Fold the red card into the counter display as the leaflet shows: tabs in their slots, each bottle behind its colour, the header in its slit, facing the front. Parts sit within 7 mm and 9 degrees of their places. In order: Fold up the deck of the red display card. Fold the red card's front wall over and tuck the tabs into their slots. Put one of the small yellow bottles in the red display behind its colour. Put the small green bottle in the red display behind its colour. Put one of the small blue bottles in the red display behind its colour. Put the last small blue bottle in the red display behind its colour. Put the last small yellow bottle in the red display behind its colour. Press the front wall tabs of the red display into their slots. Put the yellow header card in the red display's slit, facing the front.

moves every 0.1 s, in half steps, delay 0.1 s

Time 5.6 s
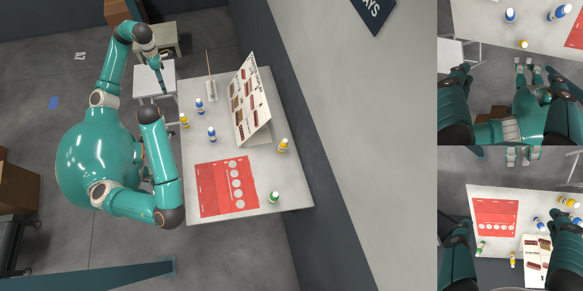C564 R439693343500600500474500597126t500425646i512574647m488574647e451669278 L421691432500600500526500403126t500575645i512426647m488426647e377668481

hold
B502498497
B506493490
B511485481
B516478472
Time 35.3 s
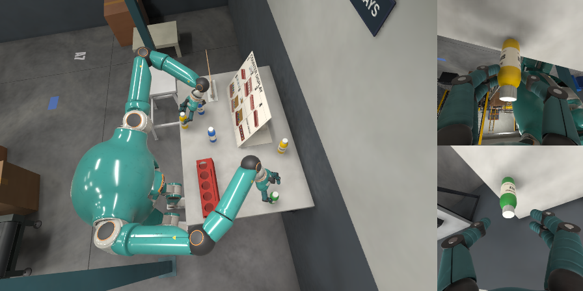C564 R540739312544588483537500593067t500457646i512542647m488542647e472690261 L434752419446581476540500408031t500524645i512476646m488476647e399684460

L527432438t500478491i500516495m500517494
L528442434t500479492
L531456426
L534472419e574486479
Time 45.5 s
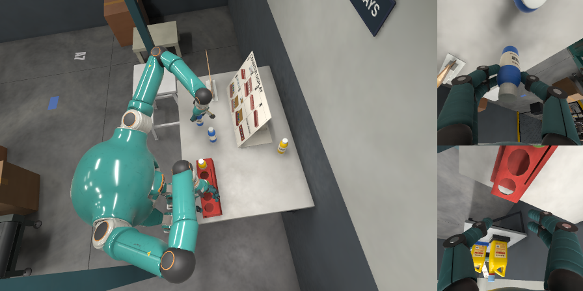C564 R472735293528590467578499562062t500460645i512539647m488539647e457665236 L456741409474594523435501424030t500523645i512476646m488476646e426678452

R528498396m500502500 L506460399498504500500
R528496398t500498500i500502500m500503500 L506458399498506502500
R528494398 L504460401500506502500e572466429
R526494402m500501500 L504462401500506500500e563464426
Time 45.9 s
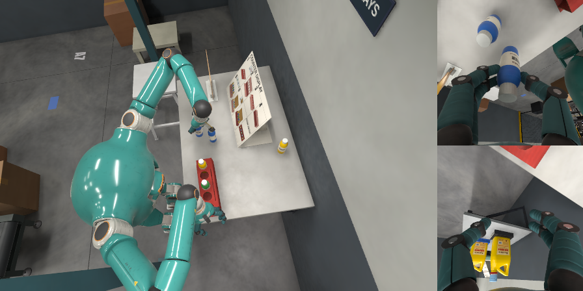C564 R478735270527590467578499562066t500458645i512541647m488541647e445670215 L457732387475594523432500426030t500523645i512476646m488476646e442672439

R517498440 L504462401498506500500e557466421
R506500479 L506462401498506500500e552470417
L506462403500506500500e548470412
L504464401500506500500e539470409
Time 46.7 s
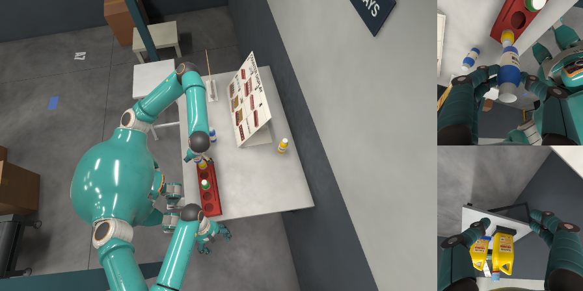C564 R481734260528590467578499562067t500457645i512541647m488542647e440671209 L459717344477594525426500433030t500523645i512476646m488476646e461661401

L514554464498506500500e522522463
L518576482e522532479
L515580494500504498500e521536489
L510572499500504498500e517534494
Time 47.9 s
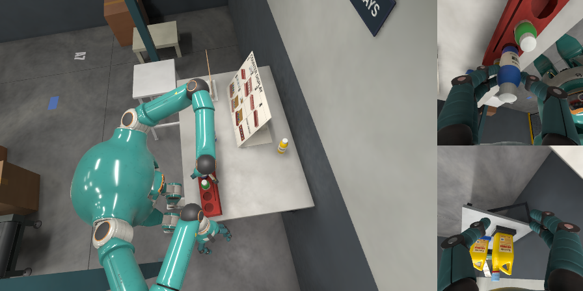C564 R481734260528590467578499562067t500457645i512541647m488542647e440671209 L463739337480595524422500437030t500523645i512476646m488476646e467671396

L498510500
L500512500
L500512500
L500508500
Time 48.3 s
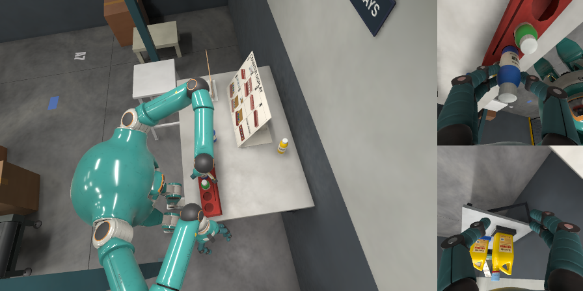C564 R481734260528590467578499562067t500457645i512541647m488542647e440671209 L463741337482596523422501437030t500523645i512476646m488476646e467672397

hold
hold
L500536500
L500570500
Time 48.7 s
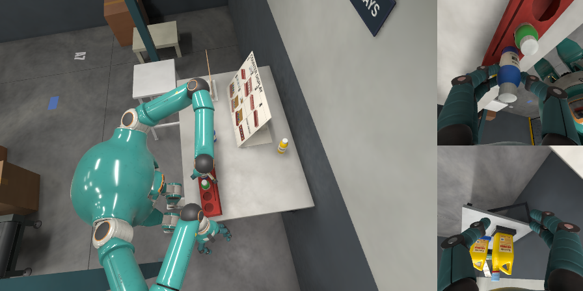C564 R481734260528590467578499562067t500457645i512541647m488542647e440671209 L463745337482596523422501437030t500523645i512476646m488476646e468673397

L500568500
L500542500t500485495i500511497m500512496e507518493
L500520500t500495498i500504499m500504499e502502496
L500506500t500501500i500499500m500499500
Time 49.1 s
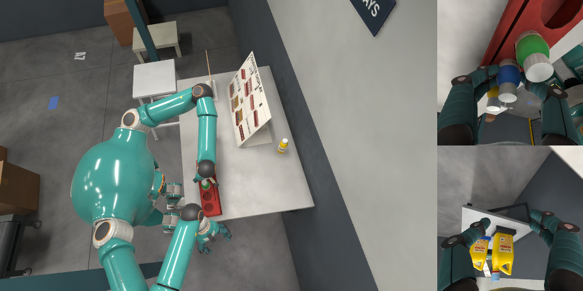C564 R481734260528590467578499562067t500457645i512541647m488542647e440671209 L463755337482596523422501437030t500523645i512476646m488475646e470678395

L500500500t500502500i500498500m500498500
R499502508500496500500 L500494500t500503500i500497500m500497500
R496502547500478500500 L502468500t500504500i500496500m500496500
R493502588500460498500e538484546 L504442500t500511500i500490500m500490500
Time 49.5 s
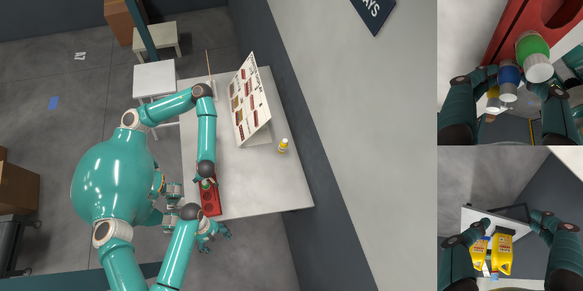C564 R481734264530590469574499567067t500457645i512541647m488542647e442671211 L463753337482596523422501437037t500527645i512473646m488472647e469677396

R491504608500450498500e546482561 L504422503m500492500
R489504610500448498500e546488565 L502418514t500504500i500497500m500497500
R489504610500448500500e544490565 L496442547t500504500i500496500m500496500
R489504608502450500500 L492474584t500504500i500496500
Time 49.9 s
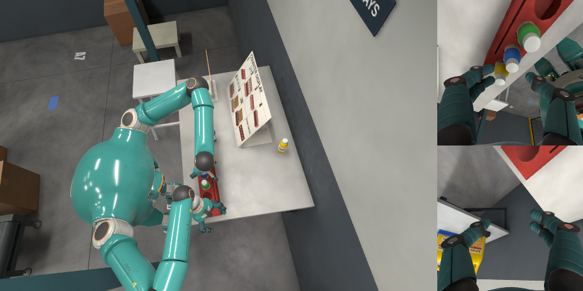C564 R479735287540590482544499590067t500457645i512541647m488542647e452668225 L463737342482596523422501437052t500535645i512466646m488466647e465670402

R489504610502450498500 L491492606
R489506608500450498500 L491496610i500497500m500497500e454502600
R489506608500448500500 L489496608e445502595
R489506608500448500500 L489494608t500502500i500498500m500498500e437506594
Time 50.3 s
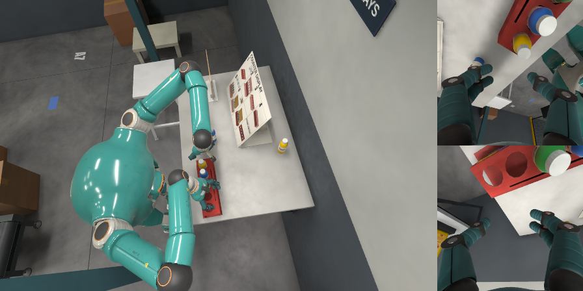C564 R477736312545589498507499600067t500457645i512541647m488542647e460668241 L461736365482596523422501437059t500539645i512462646m488462647e455670424

R489504610502450500500 L489496608m500498500e433516591
R492502612502450498500 L489498610t500502500i500498500m500498500e424516586
R491506610502448498500 L489498610e419520578
R491506610502448498500 L489496608t500502500i500498500m500498500e414520571
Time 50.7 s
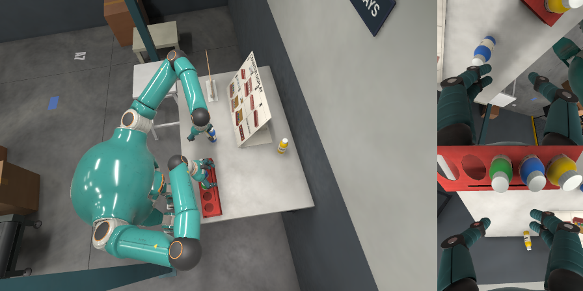C564 R475737336543589515469499595067t500457645i512541647m488542647e465670256 L459735389482596522423500437063t500541645i512461646m488460647e438674443

R491506610500450500500 L489496606e411520561
R491504610500450500500 L491496606t500502500i500498500m500498500
R491506608502448498500 L491496608
R491504608502448498500e502520568 L492498602
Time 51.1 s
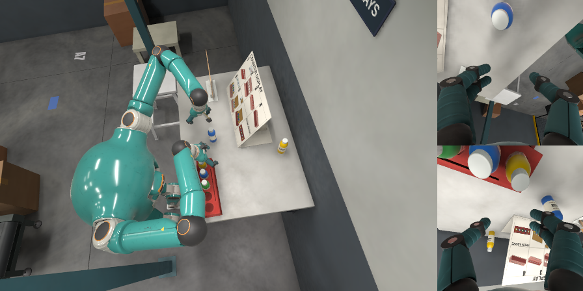C564 R472739360535589530436499577067t500457645i512541647m488542647e467675271 L456734412482596522423500437066t500542645i512459646m488459647e418679455

R491504610502448498500 L494500563
R493502608502450498500
R494506599500454500500
R495504587500458500500 L502498498
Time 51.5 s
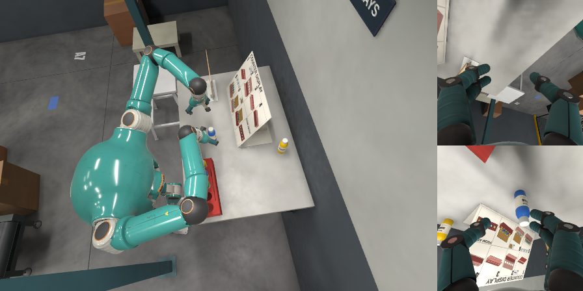C564 R470739384522589540413500549067t500457645i512541647m488542647e467681286 L456734420482596523422500437067t500543645i512459646m488459647e412680458

R495504559502470498500
R498502531502484498500 L500500500
hold
hold
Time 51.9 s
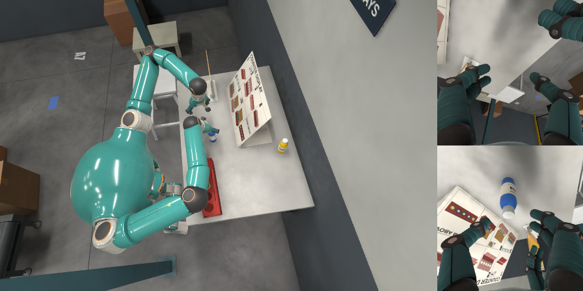C564 R469740393516589543406500535067t500457645i512541647m488542647e466684293 L456734420482596523422501437067t500543645i512459646m488459647e412680458

R500500500
hold
R500504500t500501500i500499500 L501500506
R502530504t500505500i500496500m500496500e500508504 L500500534
R503558508t500503500i500497500m500497500 L500500564
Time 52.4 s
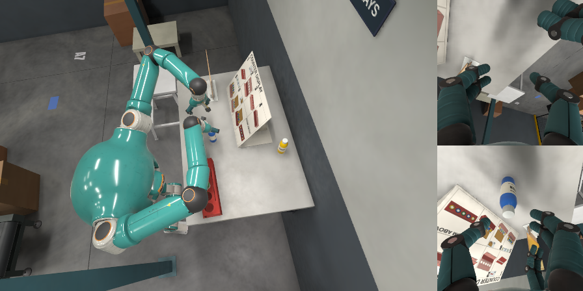C564 R470741393517588544406500535067t500457645i512541647m488542647e466685293 L456734421482596523422501437067t500543645i512459646m488459647e410681458

R503570510t500505500i500496500m500496500 L500500579
R505566509t500511499i500491499m500491499 L501498576
R504546503t500507500i500493500m500493500 L502498548
R502520502t500512500i500488500m500488500
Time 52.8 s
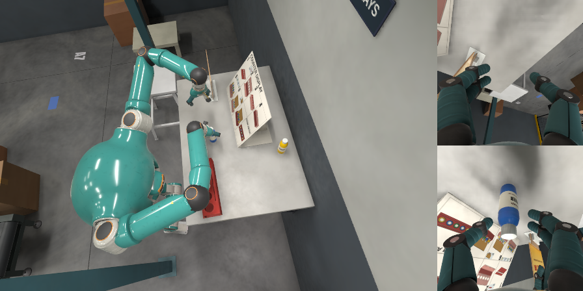C564 R470755395516589543406500535052t500466645i512535647m488535646e467693295 L456734437482596522423500437067t500543645i512459646m488459647e401683460

R502506500t500511500i500488500m500488500
Rt500511500i500488500m500488500
Rt500498500i500488500m500488500
R500498500t500505498i500497499m500496499
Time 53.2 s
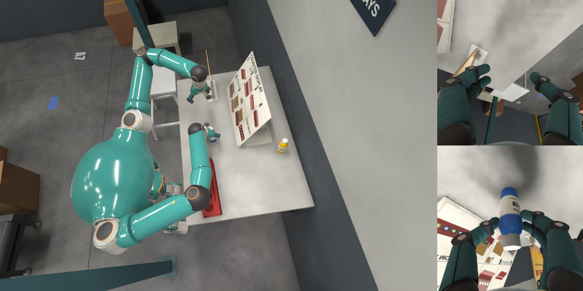C564 R471756395517588544406500535033t500474646i512524647m488525647e467693295 L456734437482596523423501437067t500543645i512459646m488459647e401683460

R500486500t500515495i500493497m500492497
R500468498500498500500t500526490i500490495m500490495
R501440494500488500500t500524491i500487495m500487495
R504418485500476500500t500522492i500484495m500483495e503464473
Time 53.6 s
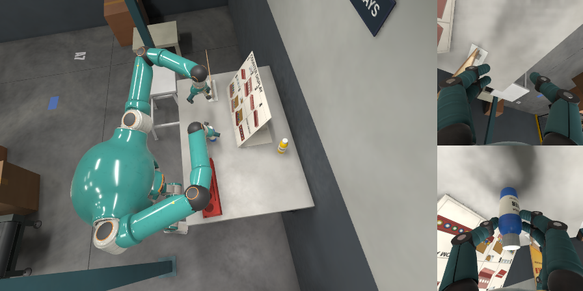C564 R471752394516589544406500534031t500476645i512524647m488525647e467690294 L456734437482596523422501437067t500543645i512459646m488459647e401683460

R508424465500472500500t500520493i500482494m500482494
R511448442500472500500
R514472418500470500500
R518484403500470502500
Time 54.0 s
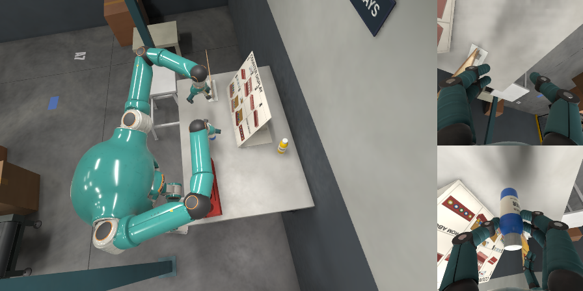C564 R472738385507588546401500514031t500477645i512524646m488525646e470687280 L456734437482596523422501437067t500543645i512459646m488459647e401683460

R519494395500472502500e513514396
R521498391500472500500e505512395
R519496393500470500500 L498500500
R517496393498470500500
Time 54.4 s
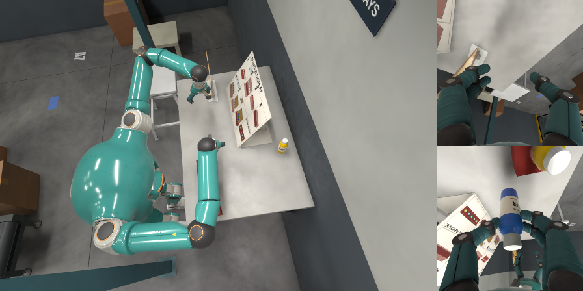C564 R476736362497588547400501492031t500476645i512524646m488525646e471691257 L456734437482596523422501437067t500543645i512459646m488459647e401683460

R517496393498470500500
R519496391500470502500e481514414
R519496391500470502500
R517494393498472500500
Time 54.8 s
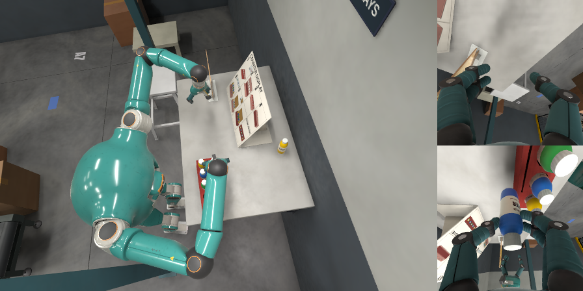C564 R480735338486588545405500470031t500476645i512524646m488524646e468694238 L456734437482596523422501437067t500543645i512459646m488459647e401683460

R509496396498472500500
R498496402500470500500
R473500425500470500500e474504449
R448506452498472500500e480498464
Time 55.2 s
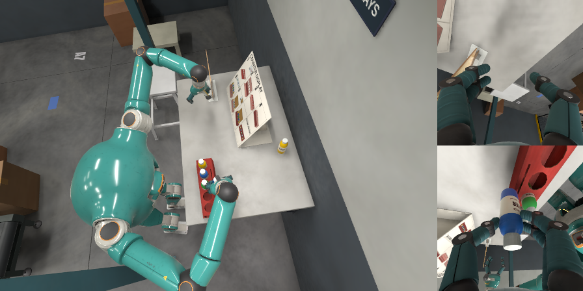C564 R480735316477588541413500450031t500476645i512524646m488524646e462697225 L456734437482596523422501437067t500543645i512459646m488459647e401683460

R439512475498476500500e485502474
R442518487498482500500
R465516494500490502500
R488512497500496502500
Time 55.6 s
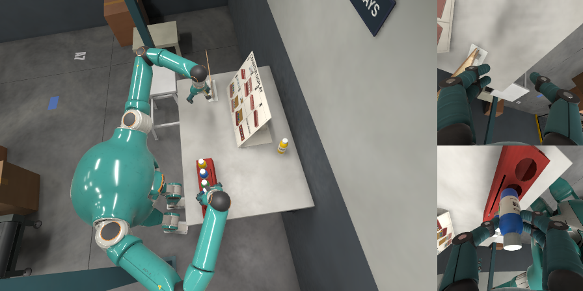C564 R468738311471589536422500437031t500476645i512524646m488524646e459698220 L456734437482596523422501437067t500543645i512459646m488459647e401683460

hold
hold
hold
R500502502498500498500
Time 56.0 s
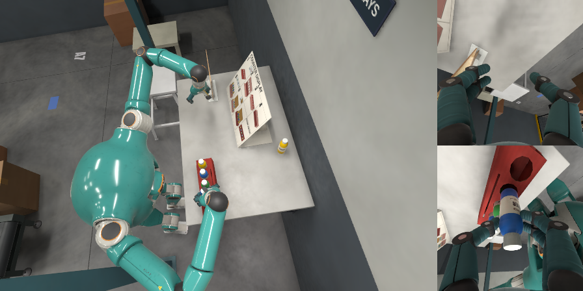C564 R468739311470588536423500437031t500476645i512524646m488524646e459699220 L456734437482596523422501437067t500543645i512459646m488459647e401683460

R500506504494500497500
R500508504492500497500
R502510502
R500510500
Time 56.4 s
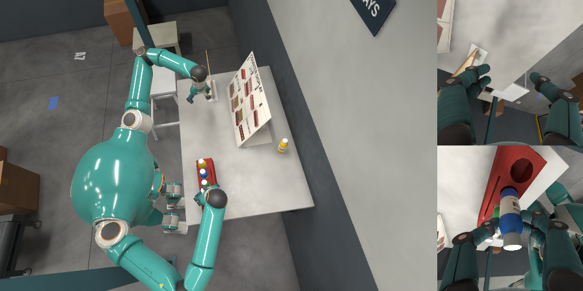C564 R468740311472590532423498437031t500476645i512524646m488524646e460698222 L456734438482596523422501437067t500543645i512459646m488459647e401683460

R500512500
R500510500
hold
hold
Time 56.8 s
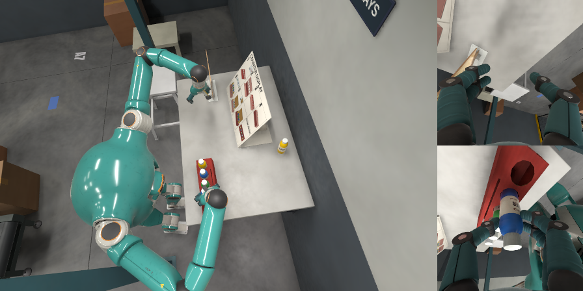C564 R468742311472590532423498437031t500476645i512524646m488524646e461699222 L456734437482596523422501437067t500543645i512459646m488459647e401683460

R500506500 L505498495502496498500
R500538500 L528494468503468490500
R500568500e500530496 L555490437506438479500
R500564500 L569490421507426475500
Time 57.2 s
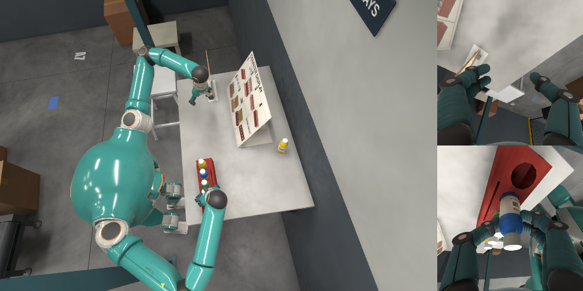C564 R468750311472590532423498437031t500476645i512524646m488524646e460703222 L462733431484596522439508421067t500543645i512459646m488459647e408681459

R500540500t500516495i500487496m500487496 L571488419505424473500
R500520500t500505499i500495499m500496499 L567488421505422473500e576474466
Rt500499500i500501500m500501500 L565488422505422473500
Rt500498500i500502500m500502500 L567486421505422473500
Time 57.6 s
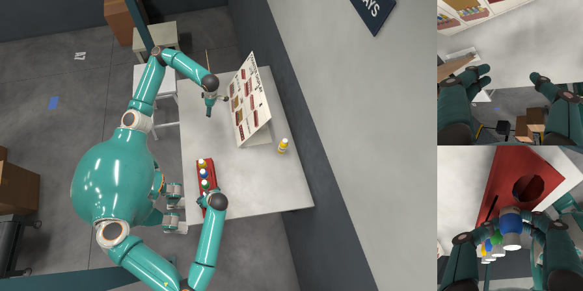C564 R468756312472590532423498436032t500475645i512524646m488525646e460706222 L475730415491598519487518402067t500543645i512459646m488459647e422678454

R502492498t500497500i500503500m500503500 L569488423501422476500
R503462496t500497500i500504500m500504500 L571486423499422476500
R507432491t500496500i500504500m500504500 L569486421497422476500
R509420479t500491500i500509500m500508500 L567486423497422474500e557480443
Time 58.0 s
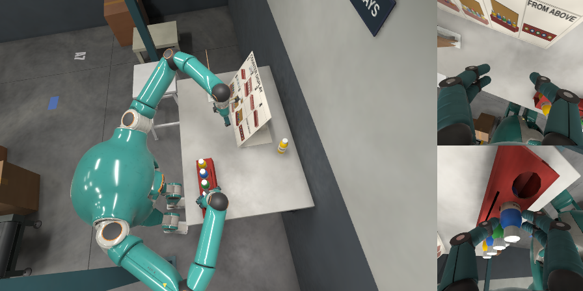C564 R469748310472590532423499437040t500471645i512528647m488529646e460702221 L492727396499599516552515416067t500543645i512459646m488459647e441673441

R514424464t500496500i500504500m500503500 L569486425497422474500e553480439
R520450433t500492500i500508500m500507500 L569486423495424476500e552482433
R525476404t500496500i500503500m500503500 L571488419491422479500e550486429
R527488392t500494500i500506500m500506500 L569484419489422479500
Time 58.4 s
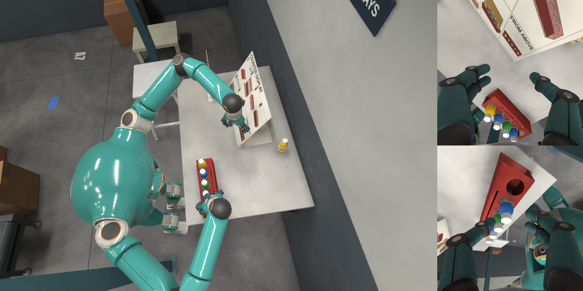C564 R473737297472590533423499437055t500464645i512535647m488535647e454697213 L508724379506599514591500459067t500543645i512459646m488459647e453669426

R527492392i500503500e447490446 L569484421487422479500
R527492392t500496500i500504500m500505500e450484456 L569484423487422479500
R526492396t500496500i500504500 L566484427487426479500
R521494411m500503500 L555488441488436481500
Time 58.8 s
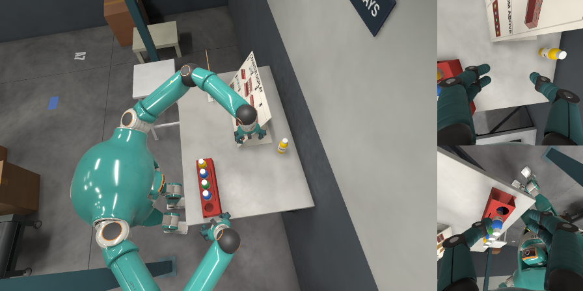C564 R478735274472590533423499437063t500459645i512539647m488540646e442695203 L523721363514598511598485516067t500543645i512459646m488458647e462668409

R517496427 L545494456490448485500
R517496438e488528487 L540496465490454487500
R513496454t500499500i500501500e497542492 L545502476488448485500
R506502479 L558512493484434484500
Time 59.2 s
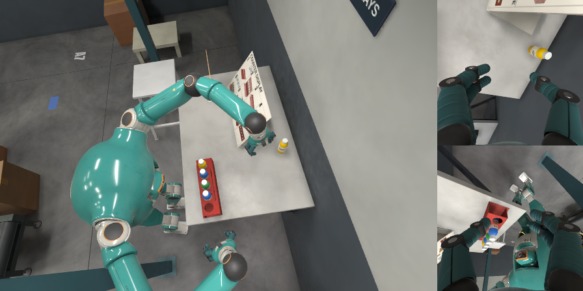C564 R482734260472590533423499437067t500457645i512541647m488541646e439699199 L532720354519598510582478554067t500543645i512459646m488458647e466669398

L563524519480426484500
R500500502 L562544543476424485500
L564550559474424483500
L565552567474426483500
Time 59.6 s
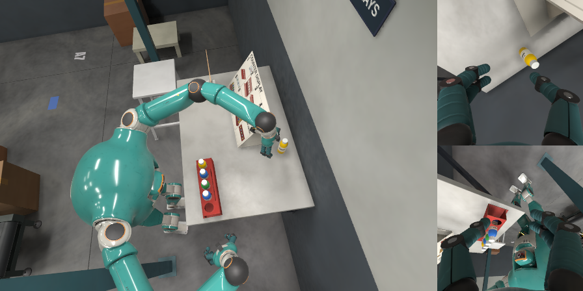C564 R482734259472590532423499437067t500457645i512542647m488541646e439700199 L546728362526596506537484592067t500543645i512459646m488458647e468675398

L563550567476428485500
L558548561478432485500
L544538543484448488500
L523520523491472493500
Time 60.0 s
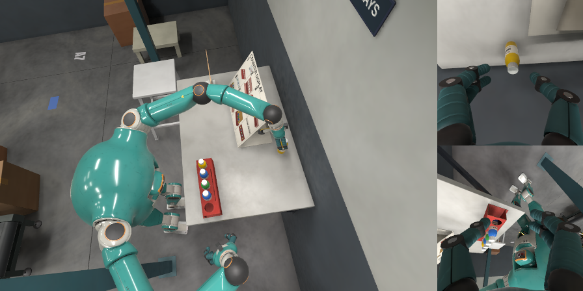C564 R482734259472590532423498437067t500457645i512542647m488541646e439700199 L559738375533594506488498599067t500543645i512459646m488458647e470683400

L509506507496490497500
hold
hold
L500504500t500499500i500501500m500501500
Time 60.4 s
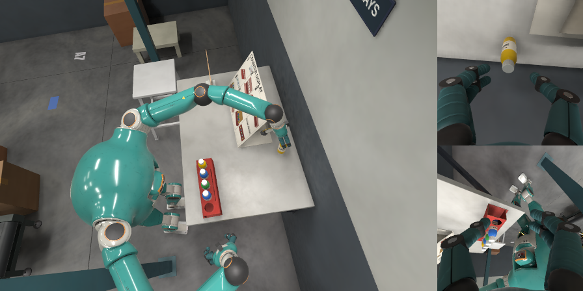C564 R482734259472590532423498437067t500457645i512542647m488541646e439700199 L560739375534594505484501599067t500543645i512459646m488458647e471684400

L504530500t500497500i500502500m500502500
L508560499t500492500i500506500m500506500
L512574499t500497500i500503500m500503500
L512570499t500490499i500508499m500508499
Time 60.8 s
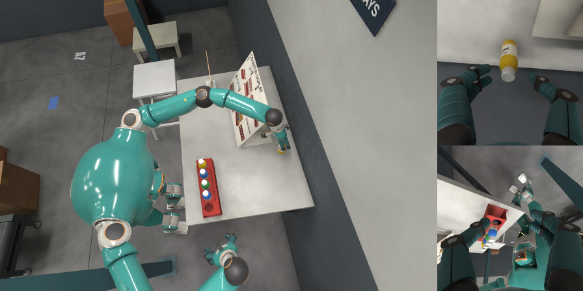C564 R482734259472590532423498437067t500457645i512542647m488541646e439700199 L561749375534594505484500599058t500537645i512462646m488462647e472689399

L508546497t500494500i500506500m500506500
L504520500t500489500i500512500m500512500
L500506500t500489501i500511501m500511501
Lt500489501i500511501m500512501
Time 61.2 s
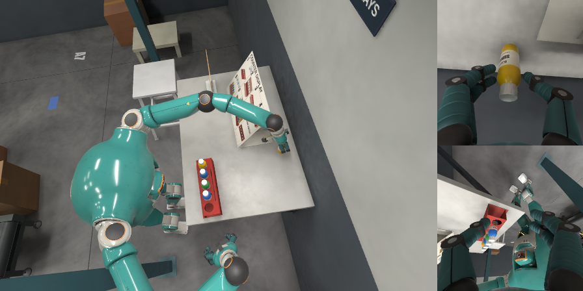C564 R482734259472590532423498437067t500457645i512542647m488541646e439700199 L562756375534594505484500599038t500527645i512472646m488472647e473693398

Lt500489500i500511500m500512500
L500498500t500497499i500503499m500503499
L500488500t500488495i500508497m500508496
L496476497500502500500t500480491i500514494m500514494
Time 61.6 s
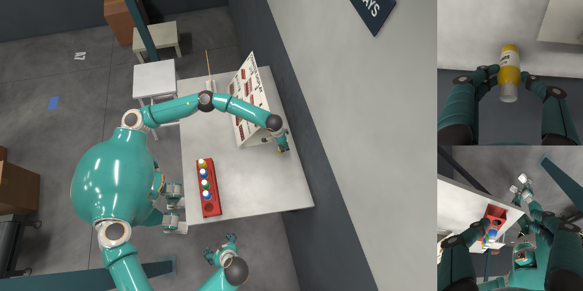C564 R482734259472590532423498437067t500457645i512542647m488541646e439700199 L562755375534594505484500599033t500525646i512475647m488476647e473693398

L470470471500514500500t500478491i500516494m500516494e487462524
L441476447500528500500t500478491i500518494m500517494e483450538
L427480434500536500500t500479492m500517495e481456541
L427482432500538500500
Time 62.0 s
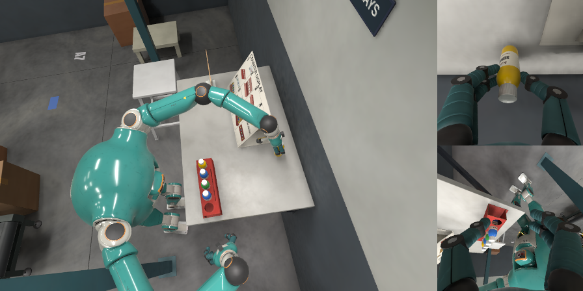C564 R482734259472590532423499437067t500457645i512542647m488541646e439700199 L552750365535594500502500600030t500523645i512475646m488476646e469684405

L429482432500536502500
L429480432500536502500
L427482434498536502500
L428482436498536500500
